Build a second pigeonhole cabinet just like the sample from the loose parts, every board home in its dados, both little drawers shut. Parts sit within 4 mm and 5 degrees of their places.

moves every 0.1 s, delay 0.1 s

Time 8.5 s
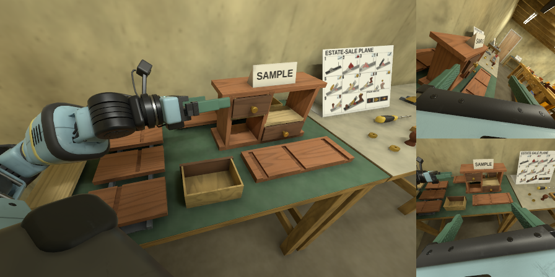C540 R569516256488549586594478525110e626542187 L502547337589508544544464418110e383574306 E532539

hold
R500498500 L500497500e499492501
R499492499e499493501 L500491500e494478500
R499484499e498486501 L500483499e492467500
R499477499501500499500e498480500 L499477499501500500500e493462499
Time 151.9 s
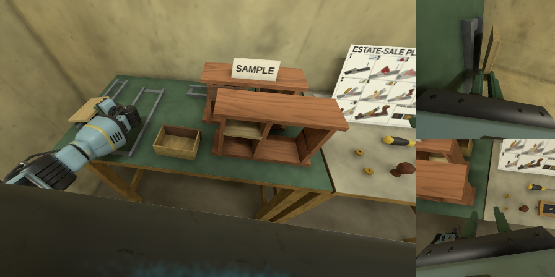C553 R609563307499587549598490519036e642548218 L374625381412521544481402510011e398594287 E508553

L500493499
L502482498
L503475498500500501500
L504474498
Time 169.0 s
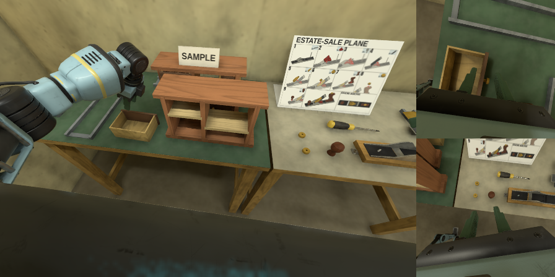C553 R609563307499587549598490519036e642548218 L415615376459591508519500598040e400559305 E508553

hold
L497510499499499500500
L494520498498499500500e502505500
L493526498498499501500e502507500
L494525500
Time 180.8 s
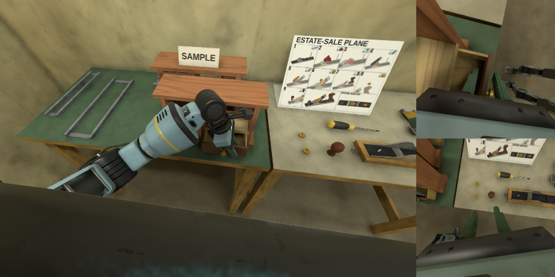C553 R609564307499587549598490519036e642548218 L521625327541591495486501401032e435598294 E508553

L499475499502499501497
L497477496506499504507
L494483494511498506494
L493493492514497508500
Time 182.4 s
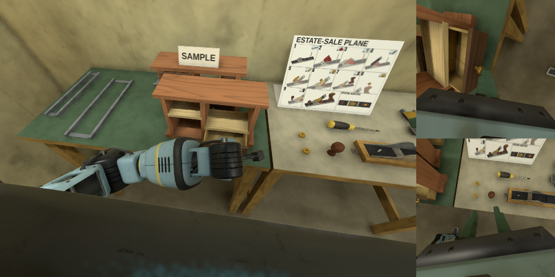C553 R609564307499587549598490519036e642548218 L510624319507585552488553416000e433600293 E508553

L504501527e504498502
L503500528e503493506
L503500522e502494505
L502499513e502496504
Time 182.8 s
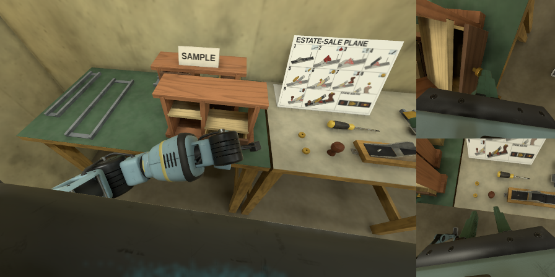C553 R609563307499587549598490519036e642548218 L511627330507585552487553416000e434601292 E508553

L501499507
L501499503501500500500
hold
L500500501
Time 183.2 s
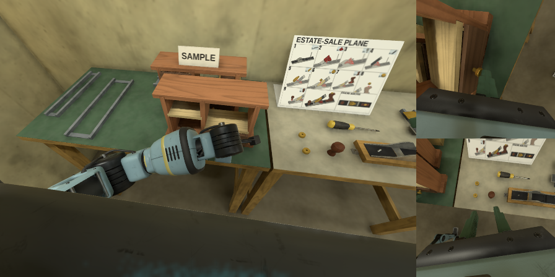C553 R609563307499587549598490519036e642548218 L511627333507585553487553416000e435599293 E508553

hold
L499498497
L499495491
L498492483
L497489477
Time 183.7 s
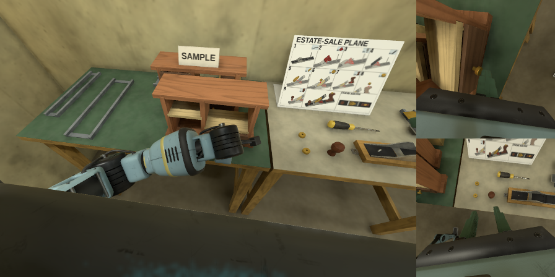C553 R609563307499587549598490519036e642548218 L511625332507585553488553416000e434600293 E508553

L497488478e499501499
L497491483e500499500
L498495490
L499499495
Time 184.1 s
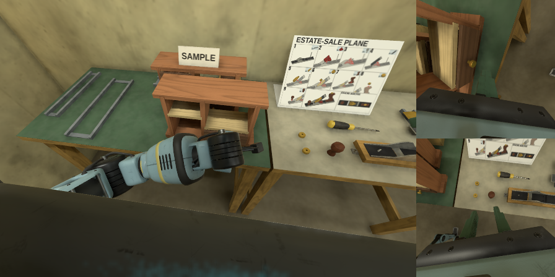C553 R609563307499587549598490519036e642548218 L510621323507584553488554417000e434601292 E508553

hold
hold
hold
hold
L489500504500501499500
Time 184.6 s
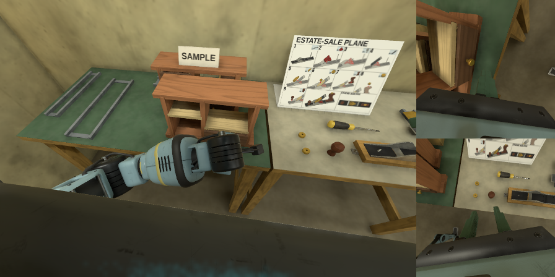C553 R609563307499587549598490519036e642548218 L510621322507585553488553416000e434601292 E508553

L476500509501502498500
L463501514501502498500e457498497
L455501516501503498500e448494495
L451500517501503497500e443492491
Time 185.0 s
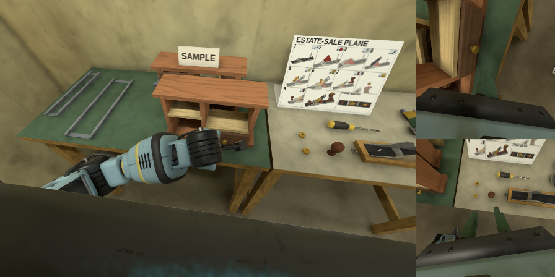C553 R609563307499587549598490519036e642548218 L498621326510584554487555417000e423601291 E508553

L450500517501503497500e442490486
L451500515502502497500e445487483
L450499514502501498500e447483481
L449499513501501498500e449481478
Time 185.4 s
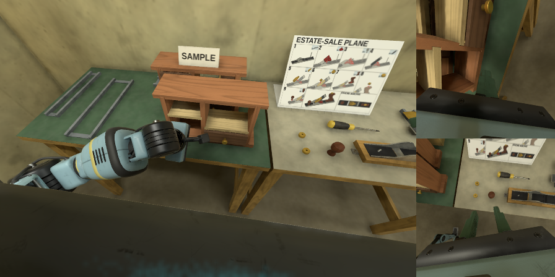C553 R609563307499587549598490519036e642548218 L476621333516582555486557419000e399596286 E508553

L449498513501501498500e451477475
L448498511502501498500e453474473
L448497509503500499500e456470471
L448497506503500499500e460467470
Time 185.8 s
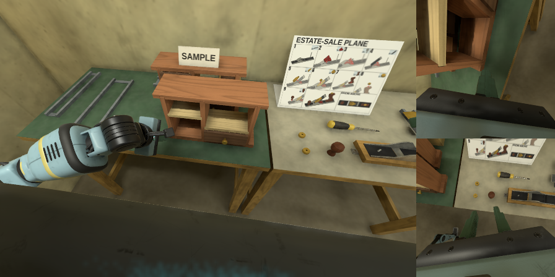C553 R609564307499587549598490519036e642548218 L454620338519580557486559421000e377586275 E508553

L448495506503500498500e463463469
L447497504503499498500e466460468
L447494503504499499500e471455468
L447493501505500499500e476449469
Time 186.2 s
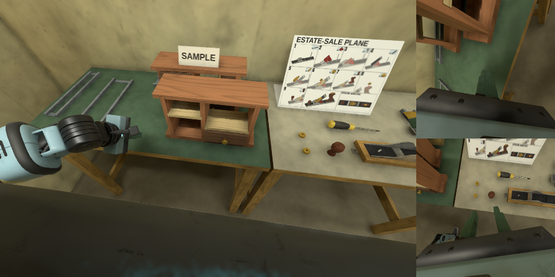C553 R609563307499587549598490519036e642548218 L431618339520577561488563424000e361571261 E508553

L448492500505500499500
L448493499504499500500
L448490499504499500500
L449491498503499499500
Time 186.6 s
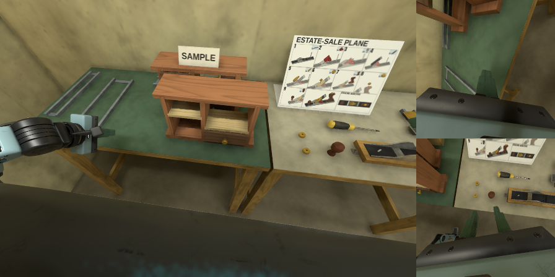C553 R609563307499587549598490519036e642548218 L408614339520572566489568428000e353549249 E508553

L451491499
L460493500501500500500
L472495500
L486498500
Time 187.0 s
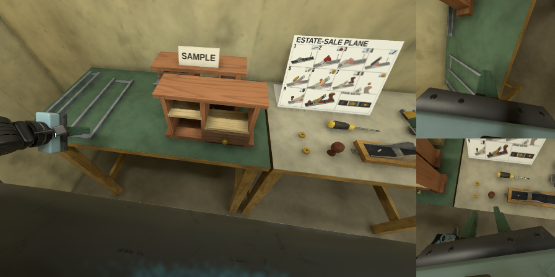C553 R609563307499587549598490519036e642548218 L389611339520571568490570430000e353531243 E508553

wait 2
L500500500
hold
B501501501
B507501507
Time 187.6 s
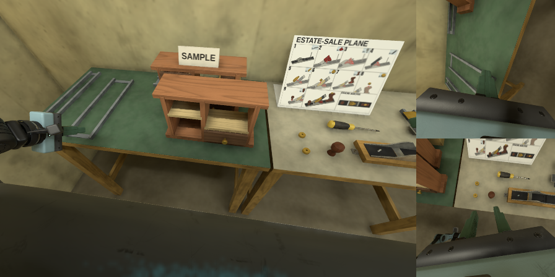C553 R609563307499587549598490519036e642548218 L387610339520571568490570430000e353528242 E508553

B520502520
B534504534
B546506546
B554508554
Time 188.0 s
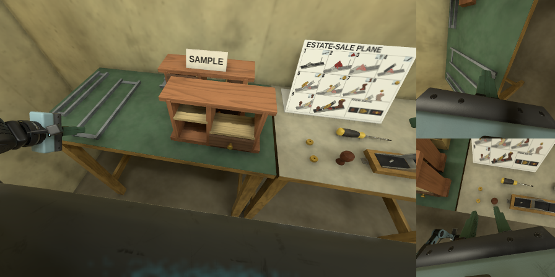C553 R609563307499587550598490519036e642548220 L387610339520570568490571430000e353529244 E508553

B559509560
B561510563
B559509560
B553508555
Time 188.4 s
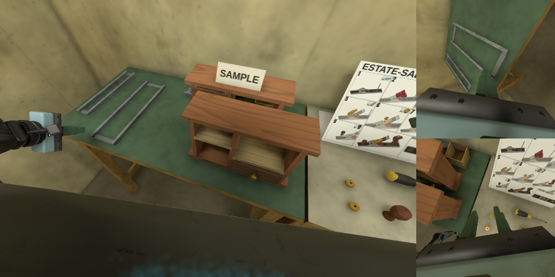C553 R609563307499587549598490519036e642548218 L387610339520571568490570430000e353528242 E508553

B545506546
B533504534
B520502521
hold
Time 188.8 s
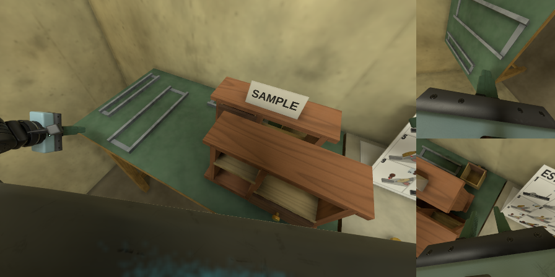C554 R609564307500587549598490519036e642548217 L387611339520571568490570429000e353528241 E508553

hold
hold
hold
hold
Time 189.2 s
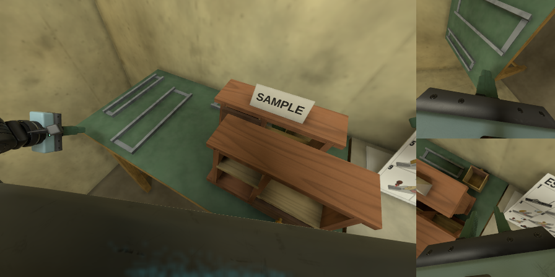C553 R609563307500587550598490519036e642548219 L387610339520571568490571430000e353528243 E508553

hold
hold
hold
hold
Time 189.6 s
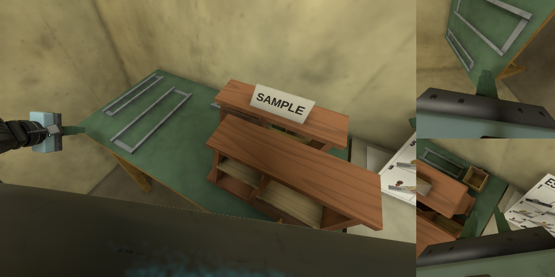C553 R609563307499587549598490519036e642548218 L387610339520571568490570430000e353528242 E508553

hold
E496500
E476502
E445506
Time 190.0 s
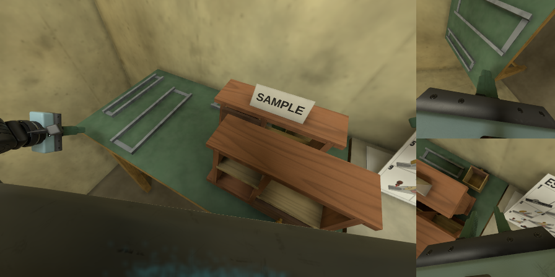C553 R609563307499587549598490519036e642548219 L387610339520571568490570430000e353528242 E508553

E412510
E389513
E384514
E397512
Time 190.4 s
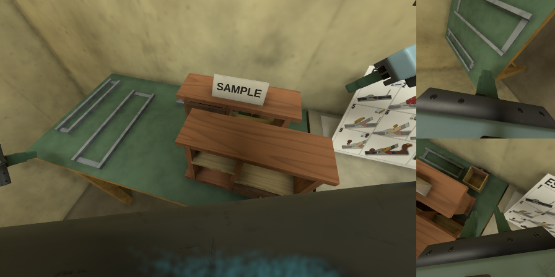C555 R580563338484587547587490548036e639547264 L359610300498571571512570430000e356528198 E490555

E428508
hold
hold
hold
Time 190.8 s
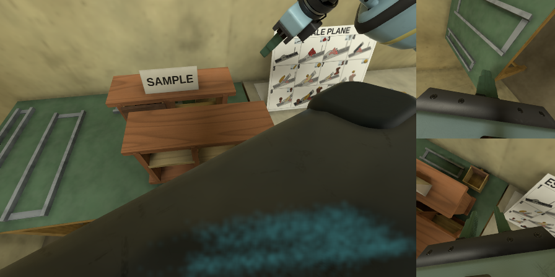C558 R535562361469587538564490576036e617546312 L343609247473571566536570439000e376527150 E469557

hold
hold
hold
R499499501500501499500
R497495507501505496500
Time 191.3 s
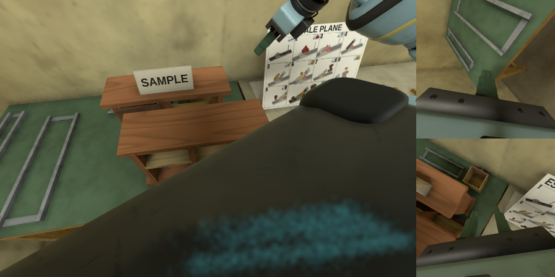C558 R533562361468587538563490577036e616546314 L342609244472571565537570440000e378527148 E468557

R492491514503510493500
R485487526505516490500
R480484534505521488500e439501541
R477487531504521489500e446485532
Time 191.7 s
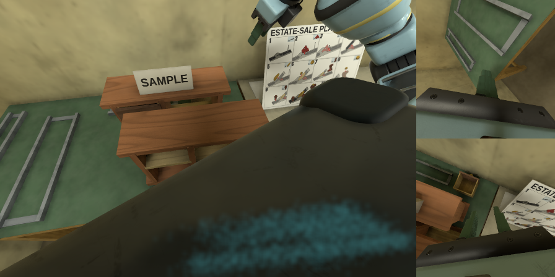C558 R529557370485588546574479564036e602553326 L342609244472571565537570440000e378527148 E468557

R478491526504520490500e457474522
R479496519503519491500e466467515
R481500508502518492500e471462510
R483505499501517492500e474460506
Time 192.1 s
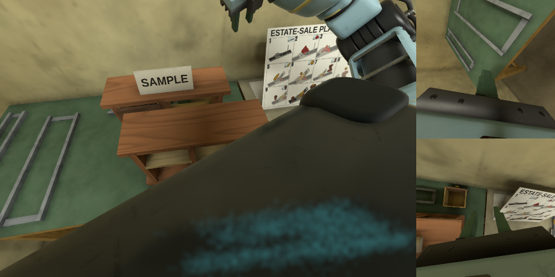C558 R519554380512586550585465539036e582543336 L342609244472571565537570440000e378527148 E468557

R482511492499519493500e471464504
R480520485496522495500e466472503
R479532487493521500500e470482502
R481542501490517508500e483493501
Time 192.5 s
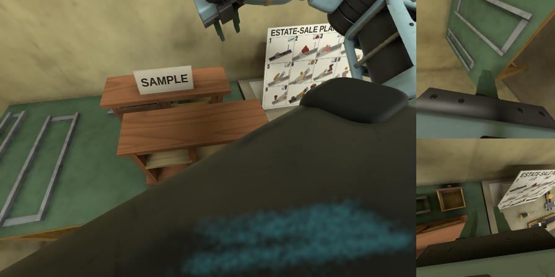C558 R511561375534585540590458514036e569528339 L342609244472571565537570440000e378527148 E468557

R485547514490511514500e495502501
R490547521491504516500e503511502
R493549522492500516500
R495551519493498515500
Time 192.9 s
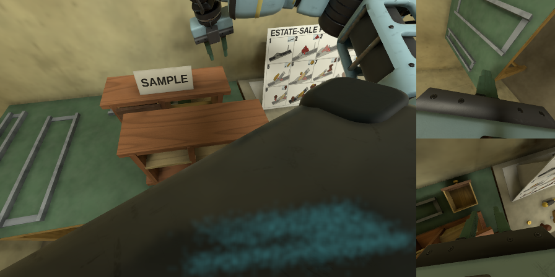C558 R505581381521595522597477506036e564528339 L342609244472571565537570440000e378527148 E468557

R496550516493496513500
R498551512493494511500
R499547508494494510500
R499536505496496507500
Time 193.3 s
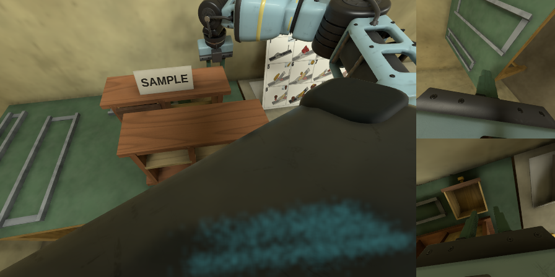C558 R504603387504599512599494513036e567540340 L342609244472571565537570440000e378527148 E468557

R500523503498497504500
R500511501
hold
hold
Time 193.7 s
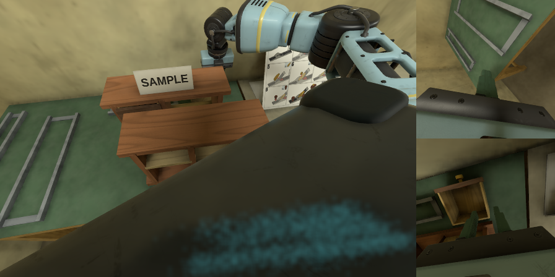C558 R504612388498600509599500517036e568545340 L342609244472571565537570440000e378527148 E468557

hold
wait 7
R501510500
R501521500
R501526500500500499500
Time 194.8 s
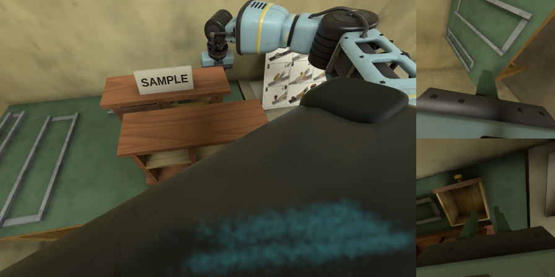C558 R504614388498600509599500517036e568546340 L342609244472571565537570440000e378527148 E468557

R500524501
R500523501
R500519501
R500511501
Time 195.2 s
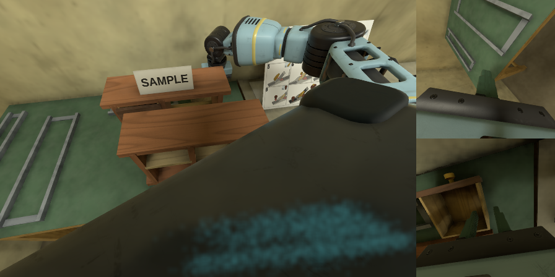C558 R504625388499600509599499517036e566551340 L342609244472571565537570440000e378527148 E468557

hold
hold
R500500500500500500464
hold
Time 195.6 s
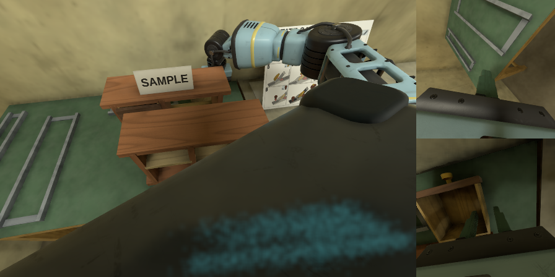C558 R504626389499600509599499517033e565552340 L342609244472571565537570440000e378527148 E468557

hold
hold
hold
hold
R500498500
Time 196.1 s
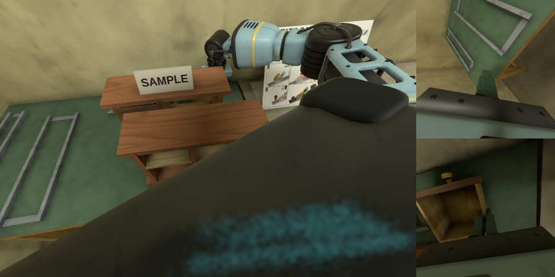C558 R504626389499600509599500517005e565552340 L342609244472571565537570440000e378527148 E468557

R500487500
R500475500
R500470500
R500473499
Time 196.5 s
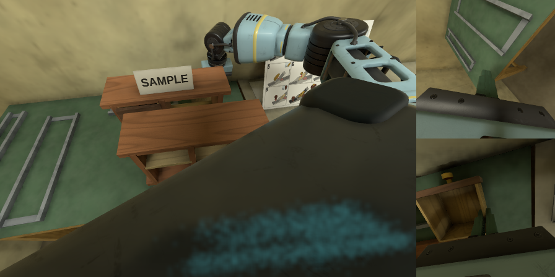C558 R504620389499600509599499517005e566550340 L342609244472571565537570440000e378527148 E468557

R499483500
hold
hold
hold
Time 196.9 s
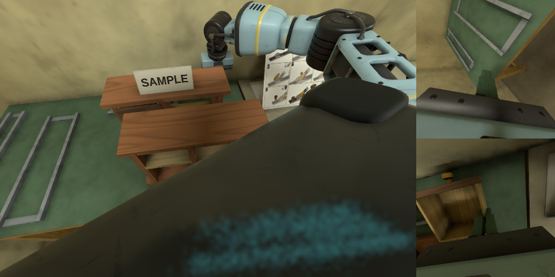C558 R504614388500600509599499517005e567547340 L342609244472571565537570440000e378527148 E468557

hold
R500488496500500501500
R500475492
R500461490500500501500
R501454489500500501500
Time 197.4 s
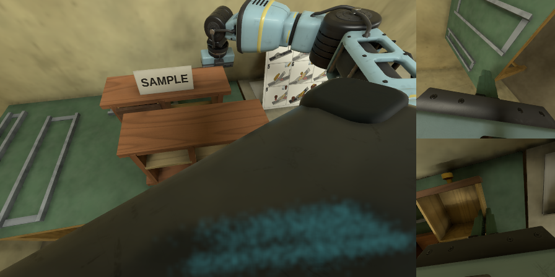C558 R504609387499600509599500517005e569545340 L342609244472571565537570440000e378527148 E468557

R502448493501500503500
R503447497502500503500
R505447497502500503500e510478496
R507448495502501502500e510477495
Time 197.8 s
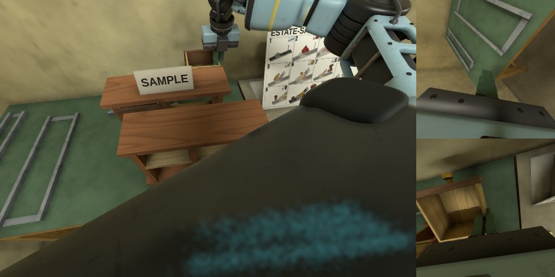C558 R505588384496599511599502517005e574537339 L342609244472571565537570440000e378527148 E468557

R509450490502501502500
R511451485
R513452482
R514452482498501499500
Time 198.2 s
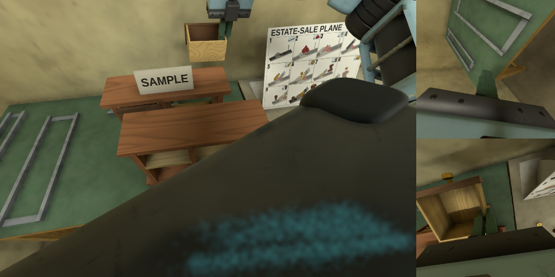C558 R509566380493599514599504516005e579528336 L342609244472571565537570440000e378527148 E468557

R513452482497500498500
R511455483497500497500e497476495
R509463487497500497500e497475494
R506473491497500498500e498478494
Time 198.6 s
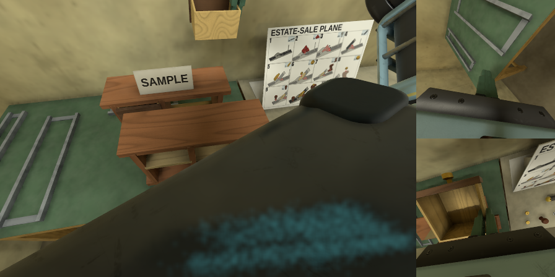C558 R515545372496599511599502516005e580520334 L342609244472571565537570440000e378527148 E468557

R503486495e499488497
Re500496499
R500501500500500499500
hold
